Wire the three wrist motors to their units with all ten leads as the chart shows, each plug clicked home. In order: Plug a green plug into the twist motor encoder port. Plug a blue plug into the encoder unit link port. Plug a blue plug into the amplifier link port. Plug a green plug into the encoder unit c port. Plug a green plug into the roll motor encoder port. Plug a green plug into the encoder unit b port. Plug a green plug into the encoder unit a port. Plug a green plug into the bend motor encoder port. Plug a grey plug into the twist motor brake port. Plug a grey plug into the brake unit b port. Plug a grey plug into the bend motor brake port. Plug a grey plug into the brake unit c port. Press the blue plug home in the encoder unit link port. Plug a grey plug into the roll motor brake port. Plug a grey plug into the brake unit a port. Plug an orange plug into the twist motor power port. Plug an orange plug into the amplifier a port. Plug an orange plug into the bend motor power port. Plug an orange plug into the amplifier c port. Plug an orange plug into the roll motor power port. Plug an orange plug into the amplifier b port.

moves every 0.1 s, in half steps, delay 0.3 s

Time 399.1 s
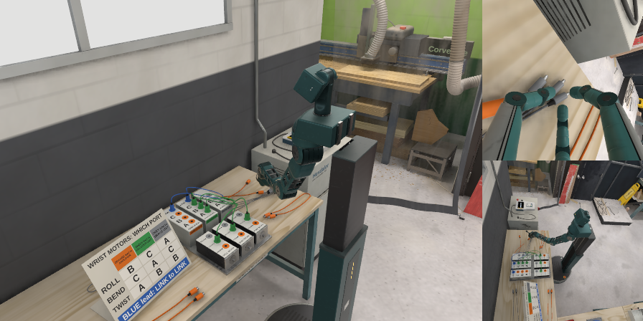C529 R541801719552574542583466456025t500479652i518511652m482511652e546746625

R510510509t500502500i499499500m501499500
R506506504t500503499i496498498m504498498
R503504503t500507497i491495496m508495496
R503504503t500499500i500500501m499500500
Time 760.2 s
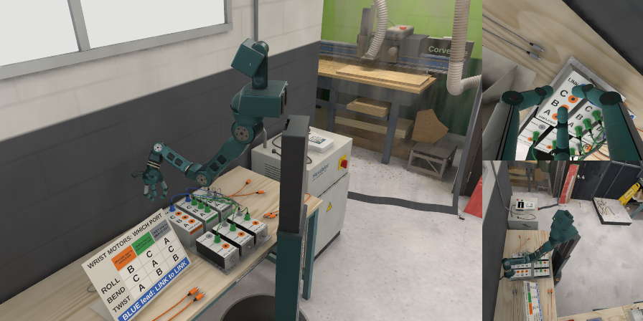C529 R386756626501600499555500584035t500474653i522513652m477513653e452719615

R465528456499470503500
R467528457499470503500
R468526455498470505500
R470522454499472507500
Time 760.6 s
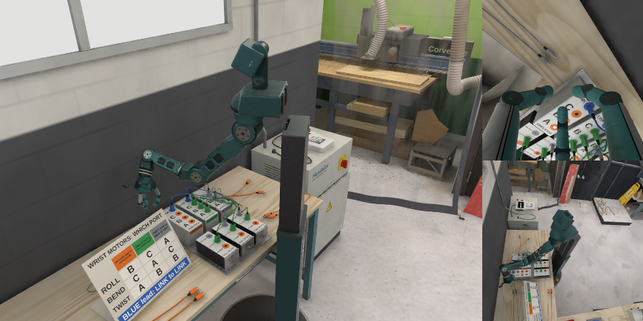C529 R378762617501600498535502594035t500474653i522513652m477513653e445714613

R477516466500478504500
R487510479499486503500
R494506490499494503500
R498502496
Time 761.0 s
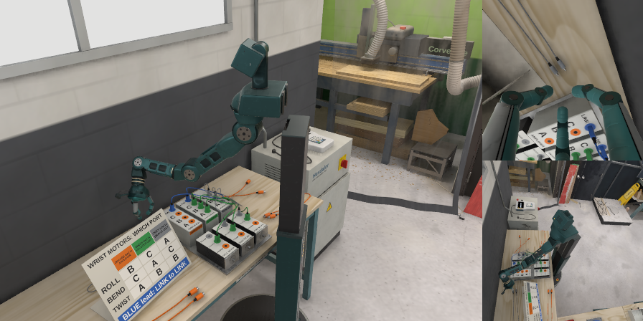C529 R372767608499600497514503599035t500474653i522513652m477513653e438708610

hold
R501500502500500500500
hold
R500500500
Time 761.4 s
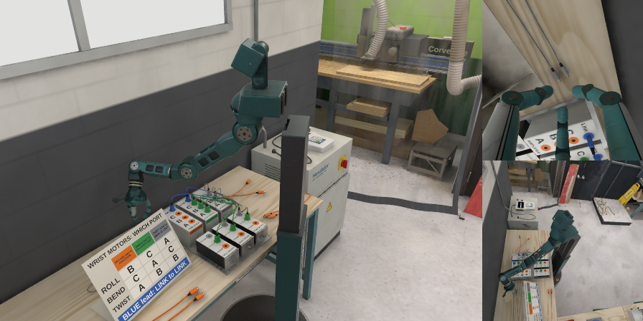C529 R370769605498600497507503600035t500474653i522513652m477513653e436706609

hold
hold
R500506500e500506500
R500520500e500518500
R500534500e500532500
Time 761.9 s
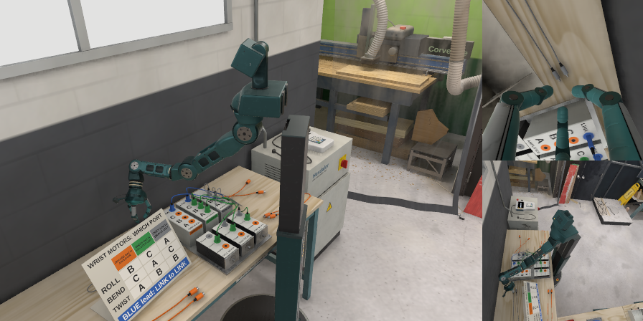C529 R370769605498600497507503600035t500474653i522513652m477513653e436706609

R500544500e498538501
R500552500e498538501
R500544500e498538501
R500538500e500540500
